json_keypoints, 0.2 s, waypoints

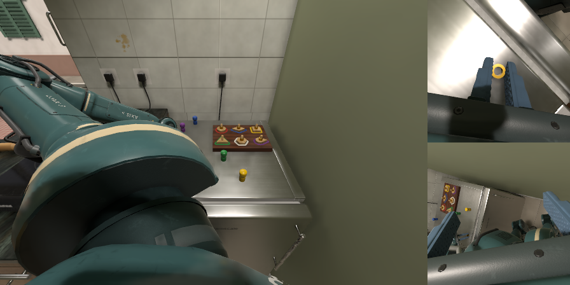R 187 -237 580, 60 31 -74, -2 -92 -40, 110. L 154 414 18, 3 -50 -87, -100 -5 0, 16. Base. Head 60 38. Camera 72 75 470, 39 68 -62, 87 -50 0
{"right": {"points": [115.1, -273.8, 668.3, 188.5, -177.4, 605.4, 185.8, -296.7, 553.8]}, "left": {"points": [150.3, 473.6, 121.7, 135.9, 413.2, 17.5, 172.2, 415.2, 17.6]}, "base": [0.0, 0.0, 0.000], "head": [1.048, 0.664]}

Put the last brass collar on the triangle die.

{"left": {"points": [164.4, 485.0, 136.7, 164.4, 424.7, 32.5, 184.2, 427.9, 32.6]}, "base": [-0.1, -0.1, 0.000]}
